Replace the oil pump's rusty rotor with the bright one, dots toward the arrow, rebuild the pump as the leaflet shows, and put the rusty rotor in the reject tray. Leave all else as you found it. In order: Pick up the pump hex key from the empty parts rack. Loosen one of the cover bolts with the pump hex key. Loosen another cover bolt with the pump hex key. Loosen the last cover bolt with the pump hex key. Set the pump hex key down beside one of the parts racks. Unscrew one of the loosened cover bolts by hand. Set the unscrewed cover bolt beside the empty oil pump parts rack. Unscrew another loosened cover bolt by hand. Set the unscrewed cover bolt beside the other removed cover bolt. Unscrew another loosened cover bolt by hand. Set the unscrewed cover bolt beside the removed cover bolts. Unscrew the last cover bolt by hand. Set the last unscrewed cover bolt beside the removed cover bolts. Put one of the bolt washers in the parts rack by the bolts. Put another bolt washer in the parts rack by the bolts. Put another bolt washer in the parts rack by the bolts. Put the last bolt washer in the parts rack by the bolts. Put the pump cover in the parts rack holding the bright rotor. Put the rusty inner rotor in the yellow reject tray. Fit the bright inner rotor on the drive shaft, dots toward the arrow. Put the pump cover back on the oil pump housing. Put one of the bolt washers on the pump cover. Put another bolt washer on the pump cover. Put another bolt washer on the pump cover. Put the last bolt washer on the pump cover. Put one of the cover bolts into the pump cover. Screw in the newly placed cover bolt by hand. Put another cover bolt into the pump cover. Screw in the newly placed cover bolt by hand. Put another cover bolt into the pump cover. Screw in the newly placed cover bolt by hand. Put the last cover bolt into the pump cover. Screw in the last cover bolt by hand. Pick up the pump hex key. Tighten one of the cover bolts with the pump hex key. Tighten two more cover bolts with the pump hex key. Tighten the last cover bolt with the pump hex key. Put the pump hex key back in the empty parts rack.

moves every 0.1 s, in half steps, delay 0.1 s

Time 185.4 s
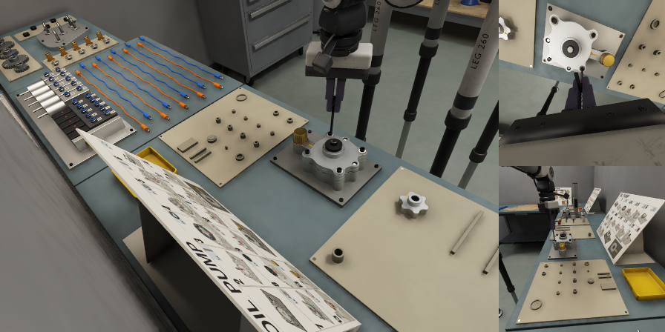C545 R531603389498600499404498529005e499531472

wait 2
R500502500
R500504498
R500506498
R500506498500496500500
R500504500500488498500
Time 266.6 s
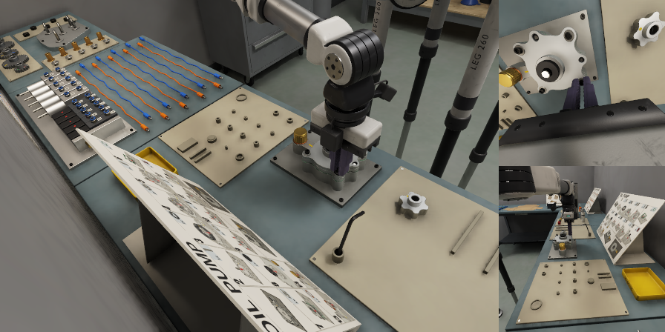C545 R530618360499600501572501431009e492550441

R500500500500420498500
R500500500500420498500
R500500500500422500500
R500500500500440500500
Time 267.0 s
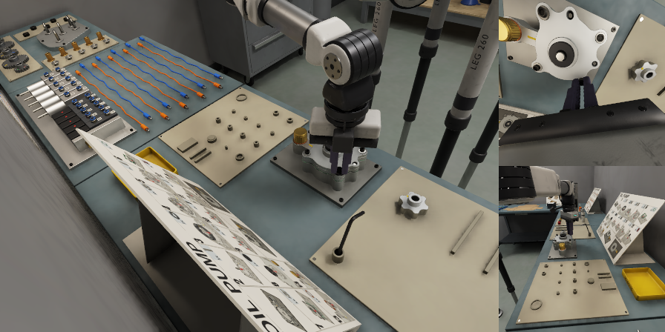C545 R530618360500600500599500483009e491553442

R500500500500470500500
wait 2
R500500500500500500500
hold
R500498500
hold
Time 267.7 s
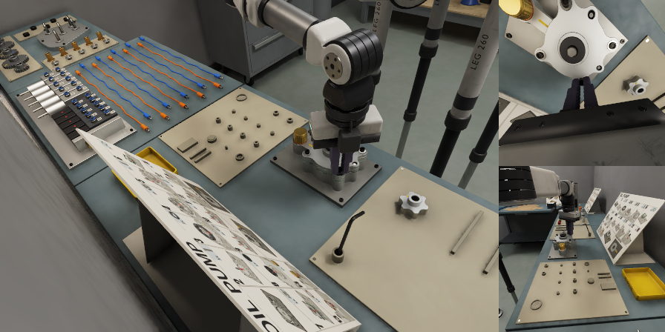C545 R530618361500600500600500504009e491553442

hold
R500500500
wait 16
R500500500500500500508
hold
hold
hold
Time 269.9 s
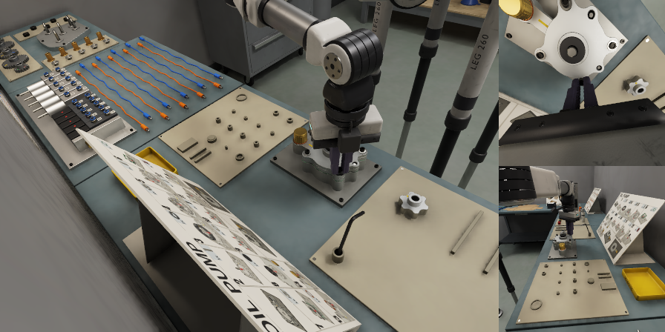C545 R530618361500600500600500504009e491553442

hold
hold
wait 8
R500500500500514500500
R500500500500538500500
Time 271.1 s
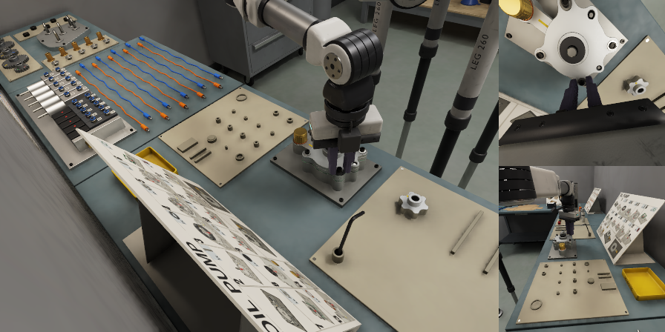C545 R530618361500600500600500503017e491553442

R500500500500556500500
R500500500500562500500
R500500500500562500500
R500500500500560500500
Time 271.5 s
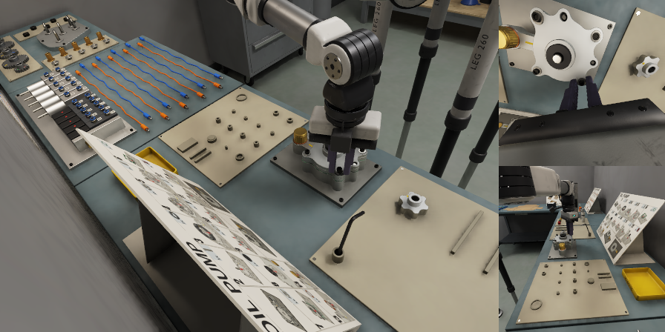C545 R530618360500600500593500462017e491552442

R500500500500560500500
R500500502500562500500
R500500502500562500500
R500500500500560500500
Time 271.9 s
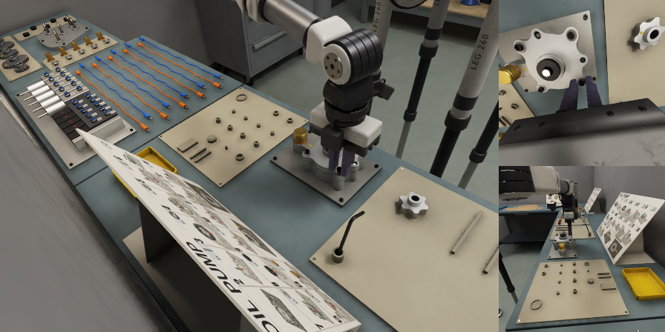C545 R530618361500600500566501425017e492550442

R500500500500560500500
R500500500500562500500
R500500500500562500500
R500500500500560500500
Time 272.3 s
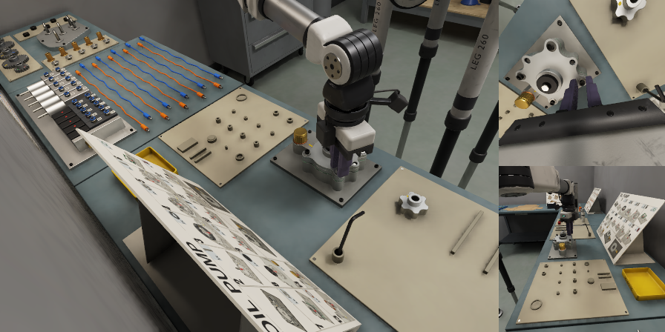C545 R530618361500600501525501403017e492548442

R500500500500560500500
R500500498500562500500
R500500498500562500500
R500500500500560500500
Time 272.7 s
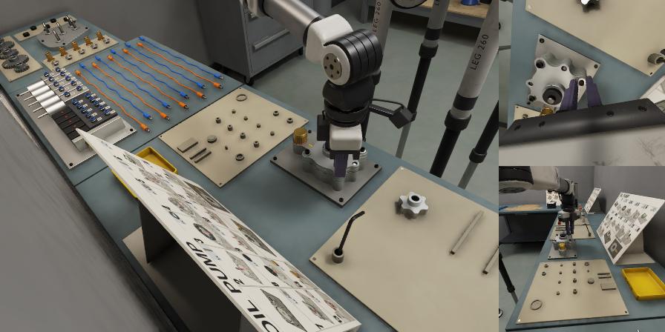C545 R530618360500600501479501402017e492546441

R500500502500560500500
R500500500500562500500
R500500500500562500500
R500500500500562500500
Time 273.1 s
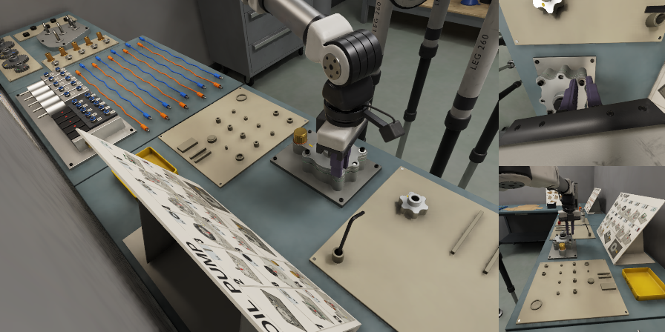C545 R530618360500600501437501422017e493544441

R500500500500560500500
R500500500500560500500
R500500500500562500500
R500500500500562500500
